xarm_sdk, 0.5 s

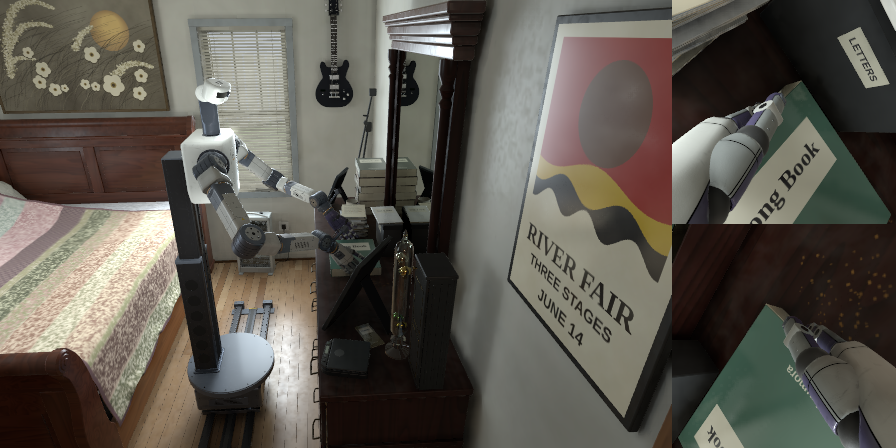R 619 -177 982, 36 89 -29, 53 -45 -72, 27, tips 55 104 74, 27 143 97, 4 148 108, -15 138 104, -39 120 88. L 625 13 982, 31 -91 -29, -56 -42 71, 25, tips 55 -104 75, 26 -141 100, 4 -146 109, -15 -137 105, -39 -116 92. Base. Camera 415 -1791 1852, 8 91 -41, 100 -9 -1
right.set_servo_cartesian([619.3, -176.5, 982.3, -111.6, -39.2, -8.3])
right.set_gripper_position(240)
right.move_thumb(55.2, 103.6, 73.9)
right.move_index(26.9, 143.4, 97.2)
right.move_middle(3.9, 148.0, 107.6)
right.move_ring(-15.0, 138.0, 104.4)
right.move_little(-39.2, 119.9, 88.3)
left.set_servo_cartesian([625.4, 12.8, 982.5, 112.4, -39.6, 3.9])
left.set_gripper_position(222)
left.move_thumb(55.4, -103.7, 74.8)
left.move_index(26.3, -141.0, 100.1)
left.move_middle(4.3, -146.4, 109.5)
left.move_ring(-15.1, -136.9, 104.5)
left.move_little(-38.9, -116.3, 92.1)
base.move(0.0, 0.0, 0.0)

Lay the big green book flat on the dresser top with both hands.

right.set_servo_cartesian([601.4, -187.7, 1011.4, -104.0, -39.3, -10.5])
right.set_gripper_position(262)
right.move_thumb(56.1, 103.6, 74.4)
right.move_index(26.8, 142.6, 97.4)
right.move_middle(3.9, 153.0, 101.6)
right.move_ring(-18.9, 134.2, 108.2)
right.move_little(-39.3, 122.7, 85.1)
left.set_servo_cartesian([608.3, 25.9, 1011.2, 104.6, -39.0, 6.5])
left.set_gripper_position(245)
left.move_thumb(55.9, -103.5, 74.3)
left.move_index(27.1, -143.3, 97.0)
left.move_middle(3.6, -152.9, 101.9)
left.move_ring(-17.8, -134.8, 106.8)
left.move_little(-39.0, -121.7, 85.9)
